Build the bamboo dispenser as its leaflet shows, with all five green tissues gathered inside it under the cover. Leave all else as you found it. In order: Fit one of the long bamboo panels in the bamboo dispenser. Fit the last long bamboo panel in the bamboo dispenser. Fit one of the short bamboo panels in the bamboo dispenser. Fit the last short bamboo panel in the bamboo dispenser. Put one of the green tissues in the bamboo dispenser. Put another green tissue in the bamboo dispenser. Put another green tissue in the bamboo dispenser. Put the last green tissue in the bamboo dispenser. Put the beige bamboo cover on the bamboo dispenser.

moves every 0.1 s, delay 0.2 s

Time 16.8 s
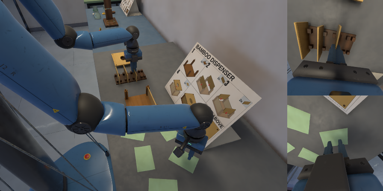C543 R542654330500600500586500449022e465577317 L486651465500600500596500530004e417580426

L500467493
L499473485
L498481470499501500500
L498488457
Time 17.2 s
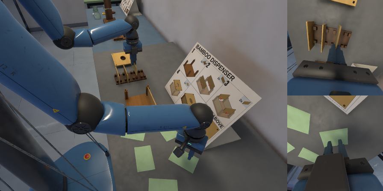C543 R542654330500600500586500449022e465577317 L486637463500600500596500530004e416580425

L498493451
L498496448
L497498448500501500500
L497499448
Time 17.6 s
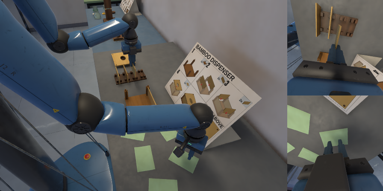C543 R542654330500600500586500449022e465577317 L485631447500600500596500529004e411582419

L498499448
L498499448
L497499449
L497499451499501500500
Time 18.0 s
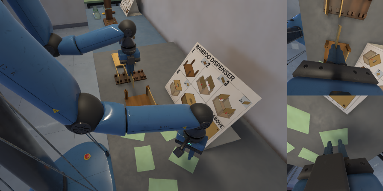C543 R542654330500600500586500449022e465577317 L484630424500600501596500528004e405583414

L498500460
L499502470
L499505480
L500507489
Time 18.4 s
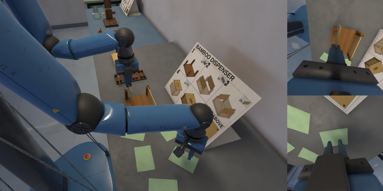C543 R542654330500600500586500449022e465577317 L483630403500600501596500527004e404584411

L500506495
L500504498
L500503500
L500502500
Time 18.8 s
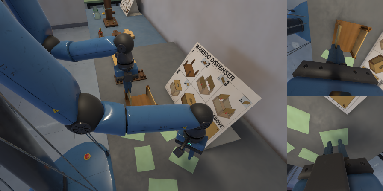C543 R542654330500600500586500449022e465577317 L483632397500600500596500527004e404584410

L500501500
hold
hold
hold
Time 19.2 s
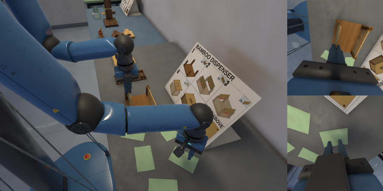C543 R542654330500600500586500449022e465577317 L483633397500600500596500527004e404584410

L500503500
L500506500
L500508500
L500508500
L500507500
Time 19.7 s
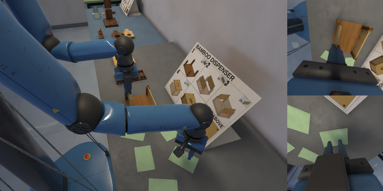C543 R542654330500600500586500449022e465577317 L483635397500600500596500527004e404584410

L500507500
L499510500
L499513500
L500519500
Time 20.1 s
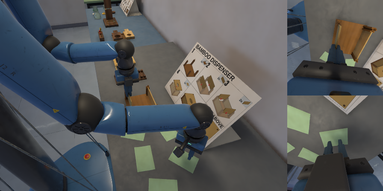C543 R542654330500600500586500449022e465577317 L483638397500600500596500527004e404584410

L500523500
L500521500
L500516500
L500511500
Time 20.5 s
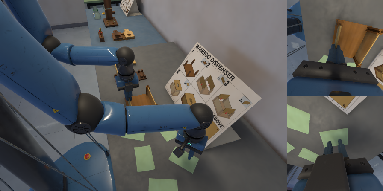C543 R542654330500600500586500449022e465577317 L483647397500600500596500527004e404584410

L500508500
hold
hold
hold
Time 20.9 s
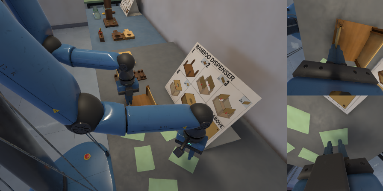C543 R542654330500600500586500449022e465577317 L483652397500600500596500527004e405583410

L499502500500500501514
L499502500500500500510
L499502500500500500500
hold
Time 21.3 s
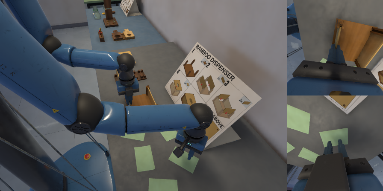C543 R541654330500600500586500449022e465577317 L483652397500600500596500527004e405583410

L500499500
L500491500
L500483500
L500472501
